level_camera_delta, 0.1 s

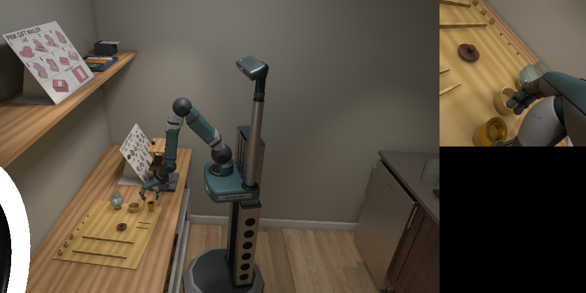R -349 1151 1514, 0 100 0, -100 0 -7, 54, tips 15 12 124, 23 82 126, 6 81 125. Base. Camera 1252, 2 47 88, 100 -4 0

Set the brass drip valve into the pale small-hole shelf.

R501510501500501500500t500500500m500500500 B500500500
